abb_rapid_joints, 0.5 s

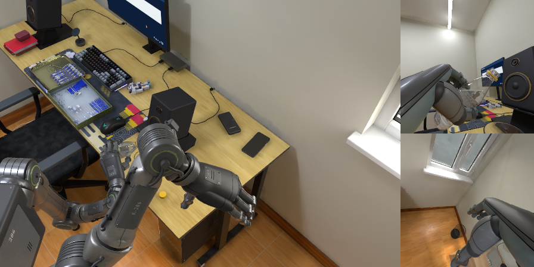R joints 123 9 32 14 -114 25, 709 18 659, 0 0 -100, 100 0 0, 114, tips 18 -13 147, 25 124 148, 5 125 149, -15 125 145, -33 123 122. L joints 1 11 133 -99 -100 73, 346 553 155, 9 92 -39, 50 -38 -78, 50, tips 19 -21 148, 25 -89 149, 4 -89 149, -15 -91 144, -33 -85 130. Torso joints 594. Camera 670 -416 1415, 0 65 -76, 100 4 3
T_ROB_R: MoveAbsJ [123.0,9.2,32.1,14.0,-114.2,24.5], vmax, fine, tool0;
T_ROB_R: g_MoveTo 114.2;
T_ROB_R: Set_thumb [17.8,-12.6,147.0];
T_ROB_R: Set_index [25.1,124.1,148.4];
T_ROB_R: Set_middle [4.7,124.6,149.1];
T_ROB_R: Set_ring [-14.9,125.1,144.7];
T_ROB_R: Set_little [-33.4,122.9,122.4];
T_ROB_L: MoveAbsJ [0.9,10.5,133.5,-98.9,-100.3,72.7], vmax, fine, tool0;
T_ROB_L: g_MoveTo 50.4;
T_ROB_L: Set_thumb [18.7,-20.7,147.7];
T_ROB_L: Set_index [24.6,-88.5,148.9];
T_ROB_L: Set_middle [4.5,-89.2,149.1];
T_ROB_L: Set_ring [-14.7,-90.6,144.4];
T_ROB_L: Set_little [-33.1,-85.3,129.9];
Set_torso [593.6];

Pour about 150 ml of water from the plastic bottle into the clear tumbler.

T_ROB_R: MoveAbsJ [122.8,9.2,32.2,14.0,-114.2,24.5], vmax, fine, tool0;
T_ROB_L: MoveAbsJ [-7.1,10.2,128.4,-99.7,-100.9,73.8], vmax, fine, tool0;
T_ROB_L: g_MoveTo 35.9;
T_ROB_L: Set_thumb [18.9,-58.7,137.6];
T_ROB_L: Set_index [24.3,-67.1,144.0];
T_ROB_L: Set_middle [5.0,-77.5,146.0];
T_ROB_L: Set_ring [-14.2,-86.1,143.5];
T_ROB_L: Set_little [-33.2,-84.4,129.9];
